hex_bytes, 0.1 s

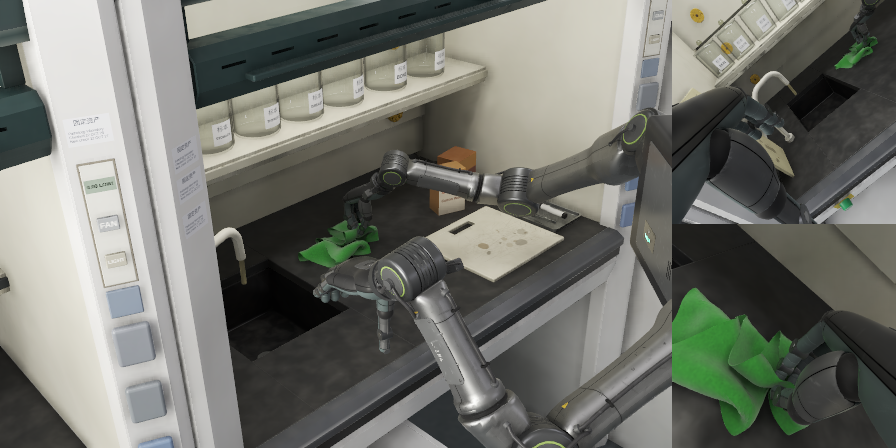R 12 1069 1940, -1 100 1, -74 -2 68, 0, tips 19 49 146, 25 67 148, 5 69 148, -15 64 145, -33 67 130. L 7 773 1096, -14 97 20, 50 25 -83, 114, tips 18 13 147, 25 -124 148, 5 -125 149, -15 -125 145, -33 -123 122. Camera 1117, -2 47 88, 100 5 0

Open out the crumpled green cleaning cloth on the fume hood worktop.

82D7D771A802801743FFF7FF8137FB800800800800800800800800800800800800800800800800800800000800800800800800800800800800800800800800800800
